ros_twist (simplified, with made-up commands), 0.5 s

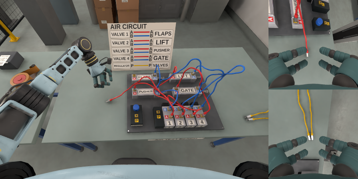R 360 -683 953, -1 -9 -100, -100 -6 1, 26, tips 19 -21 110, 19 21 109, -19 21 109, -19 -21 109. L 497 133 967, -39 -44 -81, -92 11 38, 26, tips 19 21 109, 19 -21 109, -19 -21 109, -19 21 109. Base. Head 0 57. Camera 124 -2 1509, 54 0 -84, 0 -100 0

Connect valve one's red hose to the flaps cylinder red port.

right_twist: {linear: {x: 0.000, y: 0.001, z: -0.089}, angular: {x: 0.00, y: 0.00, z: 0.00}}
right_gripper: {position: 0.026}
right_thumb: {thumb_x: 0.000, thumb_y: 0.000, thumb_z: 0.000}
right_index: {index_x: 0.000, index_y: 0.000, index_z: 0.000}
right_middle: {middle_x: 0.000, middle_y: 0.000, middle_z: 0.000}
right_ring: {ring_x: 0.000, ring_y: 0.000, ring_z: 0.000}
left_twist: {linear: {x: 0.000, y: 0.001, z: -0.088}, angular: {x: 0.00, y: 0.00, z: 0.00}}
left_gripper: {position: 0.026}
left_thumb: {thumb_x: 0.000, thumb_y: 0.000, thumb_z: 0.000}
left_index: {index_x: 0.000, index_y: 0.000, index_z: 0.000}
left_middle: {middle_x: 0.000, middle_y: 0.000, middle_z: 0.000}
left_ring: {ring_x: 0.000, ring_y: 0.000, ring_z: 0.000}
cmd_vel: {linear: {x: 0.000, y: 0.000}, angular: {z: 0.000}}
head: {pan: 0.00, tilt: 0.00}
